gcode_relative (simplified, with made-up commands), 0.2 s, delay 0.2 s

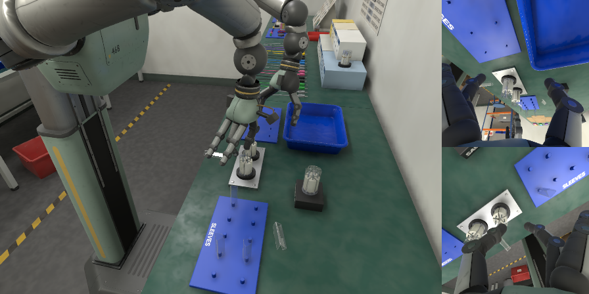R 454 -66 129, -6 -11 -99, -47 -87 12, 30, tips 0 -25 145, 23 102 130, 0 23 147, -23 102 130. L 529 165 107, -15 -34 -93, 92 -39 0, 105, tips 0 62 145, 23 -102 129, 0 -61 147, -23 -102 129. Base. Camera 560 -671 568, -21 79 -58, 97 24 -3

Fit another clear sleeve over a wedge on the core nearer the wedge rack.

T1 G91 G1 X-0.6 Y-7.6 Z-1.7 A-0.1 B0.1 C8.0 S30.4
T2 G91 G1 X0.0 Y0.0 Z0.0 A0.0 B0.0 C0.0 S106.0
